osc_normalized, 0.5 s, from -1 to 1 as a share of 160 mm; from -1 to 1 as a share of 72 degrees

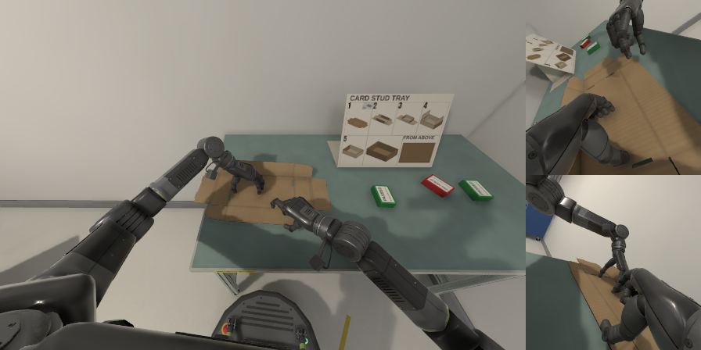R 375 -12 54, 27 50 -82, 56 61 56, 41, tips 15 9 117, 15 85 118, 6 44 74, -10 40 66, -22 39 59. L 493 118 16, -8 -2 -100, -11 99 -1, 79, tips 14 1 124, 21 -94 126, 4 -93 123, -12 -95 122, -28 -94 107. Base. Head 6 46. Camera 91 8 571, 66 8 -75, 11 -99 -1

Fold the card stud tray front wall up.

[0.070, 0.006, -0.116, 0.003, -0.002, 0.002, 0.15, 0.000, 0.000, 0.000, 0.000, 0.000, 0.000, 0.000, 0.000, 0.000, 0.000, 0.000, 0.000, 0.000, 0.000, 0.000, 0.000, 0.000, 0.000, 0.000, 0.000, 0.000, -0.62, 0.000, 0.000, 0.000, 0.000, 0.000, 0.000, 0.000, 0.000, 0.000, 0.000, 0.000, 0.000, 0.000, 0.000, 0.000, 0.000, 0.000, 0.000, 0.000, 0.000]
